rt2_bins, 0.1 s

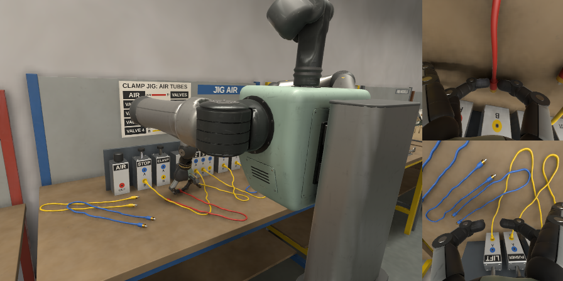R 504 -358 179, 7 0 -100, -1 100 0, 24, tips 0 -22 129, 23 101 130, 0 20 131, -23 101 131. L 625 51 2, 27 -1 -96, -17 98 -5, 11, tips 0 17 128, 23 -101 130, 0 -12 131, -23 -107 125. Base. Camera -330 537 527, 80 -55 -25, -55 -83 4

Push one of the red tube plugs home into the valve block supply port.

0 128 128 128 128 128 128 207 128 128 128 128 128 128 128 128 128 128 128 128 128 128 128 128 128 128 255 128 123 124 128 130 130 128 135 121 128 128 128 128 128 128
